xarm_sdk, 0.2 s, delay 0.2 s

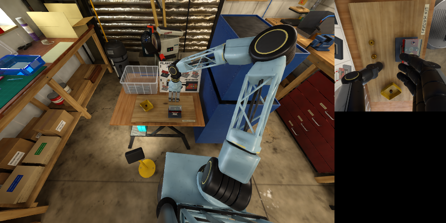R 666 222 158, -1 0 -100, -100 0 1, 40, tips 0 -32 175, 30 32 178, 0 32 178, -30 31 178. Camera 13 211 871, 57 6 -82, 11 -99 0
arm.set_servo_cartesian([665.6, 221.8, 158.4, 179.5, 0.0, -89.8])
arm.set_gripper_position(224)
arm.move_thumb(0.0, -31.6, 175.1)
arm.move_index(30.3, 31.7, 177.9)
arm.move_middle(0.0, 31.9, 177.9)
arm.move_ring(-30.3, 30.8, 177.7)

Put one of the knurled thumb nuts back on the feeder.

arm.set_servo_cartesian([739.0, 242.8, 113.6, 179.8, 0.1, -93.5])
arm.set_gripper_position(159)
arm.move_thumb(0.0, -31.8, 175.2)
arm.move_index(30.3, 28.5, 177.9)
arm.move_middle(0.0, 28.6, 177.9)
arm.move_ring(-30.3, 29.3, 178.7)
